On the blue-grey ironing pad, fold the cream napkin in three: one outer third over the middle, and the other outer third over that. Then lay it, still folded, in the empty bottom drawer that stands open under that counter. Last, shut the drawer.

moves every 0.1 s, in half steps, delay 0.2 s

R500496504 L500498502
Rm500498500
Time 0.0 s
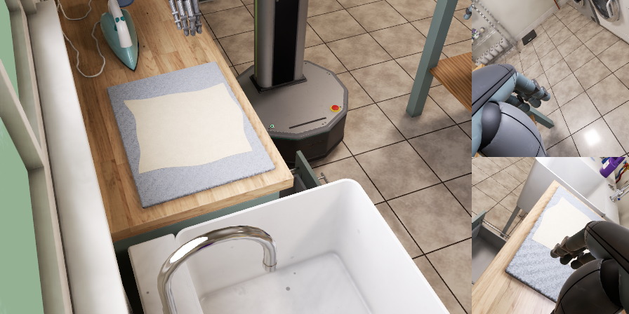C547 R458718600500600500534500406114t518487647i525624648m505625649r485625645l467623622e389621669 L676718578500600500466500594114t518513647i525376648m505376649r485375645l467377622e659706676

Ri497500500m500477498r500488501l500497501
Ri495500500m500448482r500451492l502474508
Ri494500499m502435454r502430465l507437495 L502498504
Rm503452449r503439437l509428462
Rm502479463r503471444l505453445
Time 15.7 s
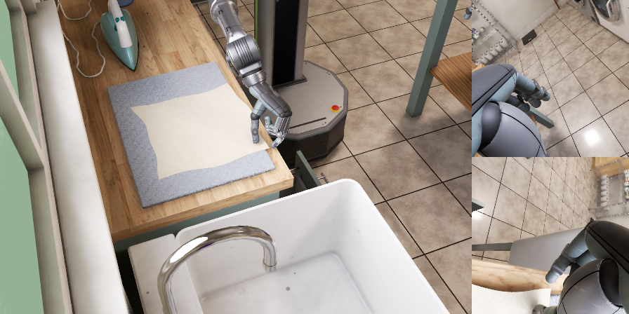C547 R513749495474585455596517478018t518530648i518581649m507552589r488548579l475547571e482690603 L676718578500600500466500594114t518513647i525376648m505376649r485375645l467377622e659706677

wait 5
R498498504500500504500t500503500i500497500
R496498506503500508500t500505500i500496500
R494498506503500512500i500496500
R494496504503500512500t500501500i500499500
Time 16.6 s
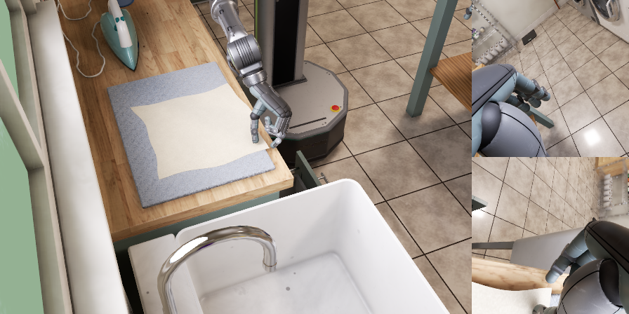C547 R512749495473585455596519478017t518531648i518580649m507552589r488548579l475547571e482690603 L676718578500600500466500594114t518513647i525376648m505376649r485375645l467377622e659706677

R496496504t501509498i501491498m500500498r500500498l500500498
R498496504500500506500t502520494i503480493m500500496r500500496l500500497
Rt500499500i499500500m500499500r500499500l501500500
Rt499496501i499504501m500500501r500500501l501500501
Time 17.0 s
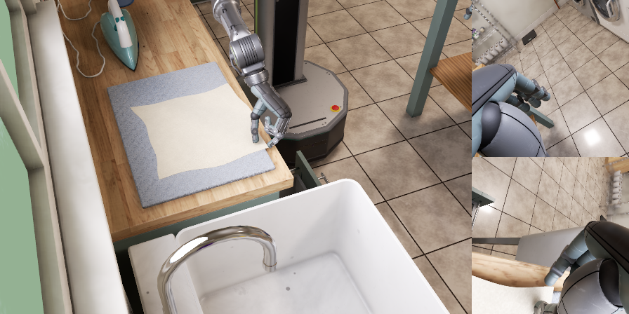C547 R511749495468584456594525479007t518538647i519573648m507552588r488548578l474547570e484690603 L676718578500600500466500594114t518513647i525376648m505376649r485375645l467377622e659706677

Rt500498501i499503501m500500499r500500499l500500499
Rt501508498i501493498m500500496r500500496l500500497
Rt500497501i499505501m500500501r500500501l500500501
R500492502i499507502l500500502
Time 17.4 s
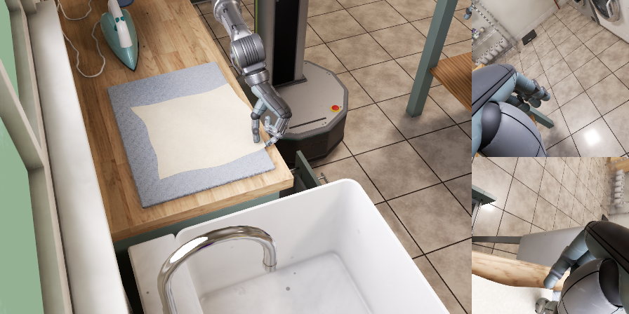C547 R511749495467584456594526478003t518540647i519570647m507552587r488548577l475547569e484690603 L676718578500600500466500594114t518513647i525376648m505376649r485375645l467377622e659706677

R500490502m500500503r500500503
R498486502m500500501
R496484504
R494484504
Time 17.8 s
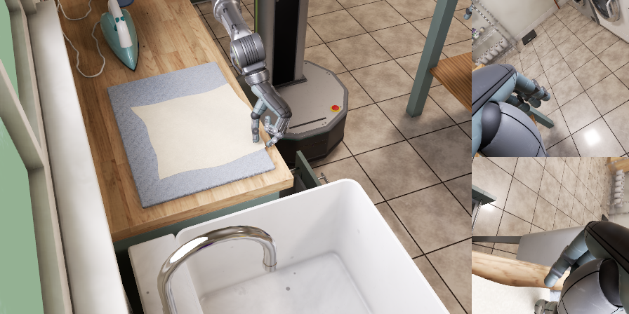C547 R511748495467583456594526478009t518536648i518575649m507552588r488548578l474547571e484690603 L676718578500600500466500594114t518513647i525376648m505376649r485375645l467377622e659706677

R492484507
hold
hold
hold
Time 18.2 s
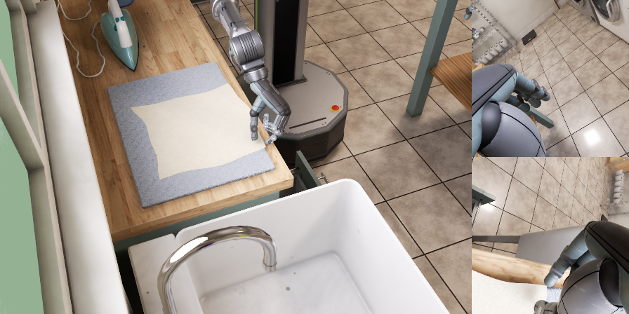C547 R510746496467583456594526479010t518536648i518575649m508552589r488548578l474547571e483690603 L676718578500600500466500594114t518513647i525376648m505376649r485375645l467377622e659706677

hold
R502496502502502498500t500498500i499503500
R504496500502502494500t500494500i499507500
R504496500503502492500t500491500i500510500
R504496500503500492500t500489500i500511500
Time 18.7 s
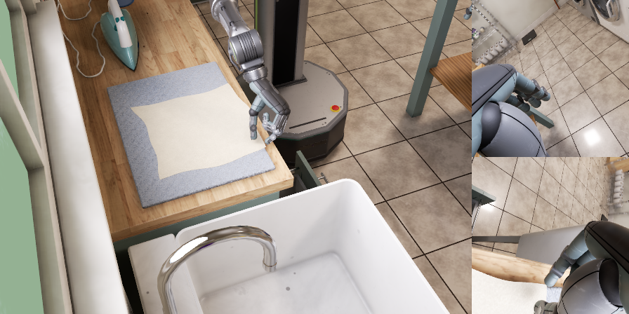C547 R510746496467584456594525478011t518535648i518576649m508552589r488548578l474547571e482690603 L676718578500600500466500594114t518513647i525376648m505376649r485375645l467377622e659706677

R504496500503500492500t500488500i500511500
R504496500503500492500t500488500i500511500
R504496500503502492500i500508500
R504498500503502492500
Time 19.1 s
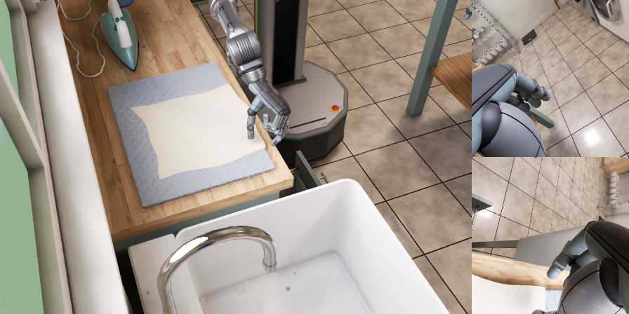C547 R511746495471586458595522478031t518522648i518589649m507552589r488548578l474547571e482688602 L676718578500600500466500594114t518513647i525376648m505376649r485375645l467377622e659706677

R504498502503502492500
R506498502503500490500
R506496502503500490500
R506496500503500490500
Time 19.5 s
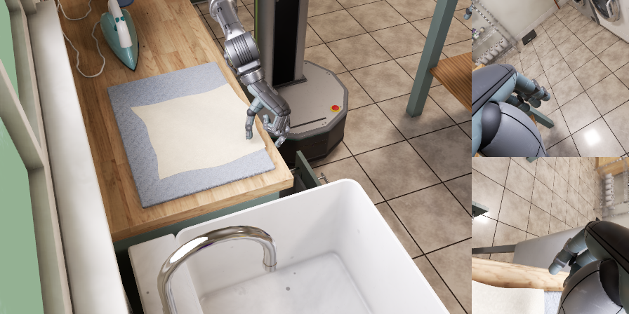C547 R512746495474588460596518478040t518516648i518595649m507552589r488548578l474547571e482687600 L676718578500600500466500594114t518513647i525376648m505376649r485375645l467377622e659706677

R506496500503502492500
R504498500503502492500
R504502502
R502508502
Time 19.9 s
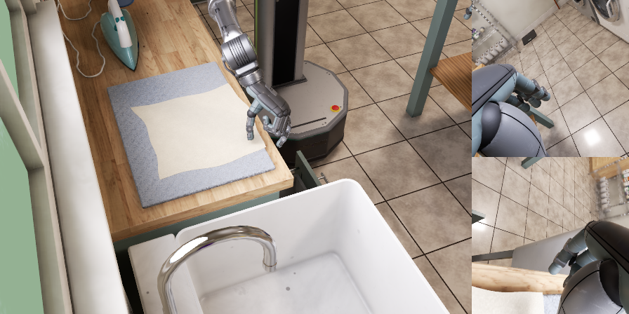C547 R513746494479590462597513478040t518516648i518595649m507552589r488548578l474547571e482685599 L676718578500600500466500594114t518513647i525376648m505376649r485375645l467377622e659706677

R500512504
R502514504
hold
hold
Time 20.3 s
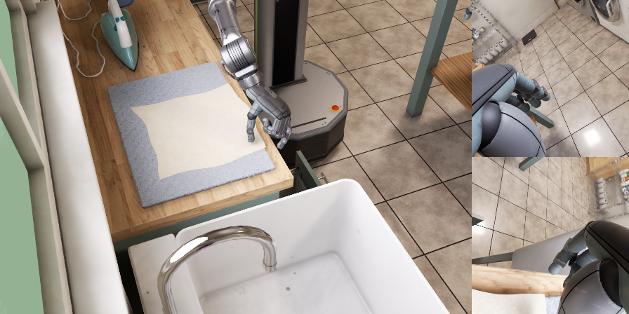C547 R513748494481591463597511477040t518516648i518595649m507552589r488548578l474547571e483684598 L676718578500600500466500594114t518513647i525376648m505376649r485375645l467377622e659706677

R504500506
R508500505
R511500507
R513500507500500500500
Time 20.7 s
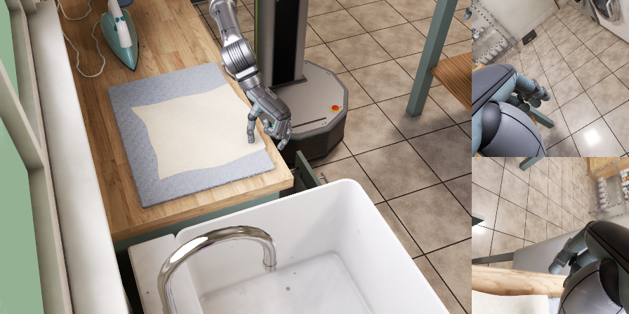C547 R513749494480591463597512477041t517515648i518595649m507552589r488548578l474547571e483684598 L676718578500600500466500594114t518513647i525376648m505376649r485375645l467377622e659706677

R515498507t503502501
R513498507
R510498505500500500500
Rt503504500
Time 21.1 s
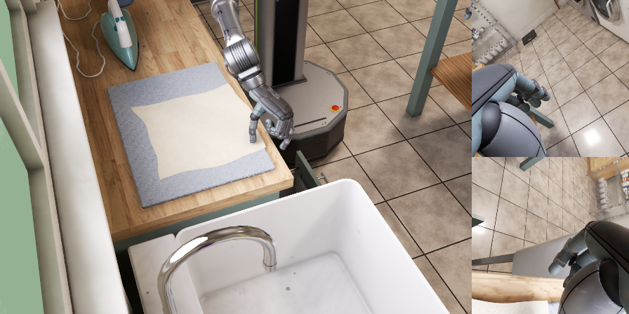C547 R515749495480591463597512478043t516513648i518595649m507552589r488548578l474547571e484685599 L676718578500600500466500594114t518513647i525376648m505376649r485375645l467377622e659706677

R502500506
Rt503505500
hold
Rt503505499
R500500504500500502500
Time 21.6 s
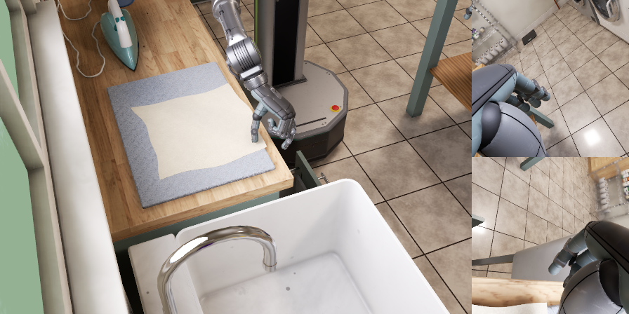C547 R516749495480591463597512478042t517514648i518595649m507552589r488548578l474547571e485685599 L676718578500600500466500594114t518513647i525376648m505376649r485375645l467377622e659706677

R502502504503500510500
R504506504503500518500t503504500
R504510504506500526500t503503500
R506510504506500528500
R506508504
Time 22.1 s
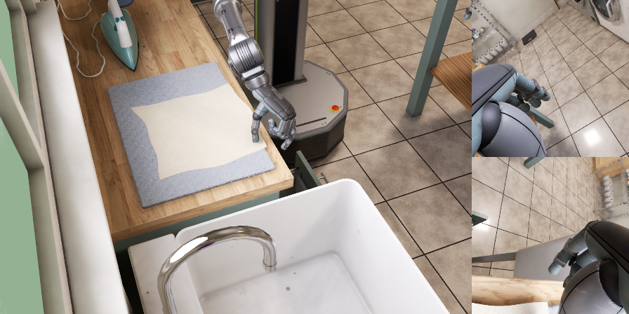C547 R516750495476590464596517478040t518516648i518595649m507552589r488548578l474547571e487685598 L676718578500600500466500594114t518513647i525376648m505376649r485375645l467377622e659706677

R508504505503500512500t503502500
R511500509
R513500509
hold
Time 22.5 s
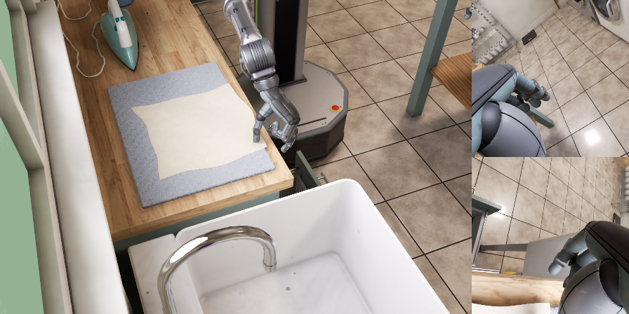C547 R517751495465587466593529479040t518516648i518595649m507552589r488548578l474547571e492683596 L676718578500600500466500594114t518513647i525376648m505376649r485375645l467377622e659706677

Rt502502501
hold
hold
hold
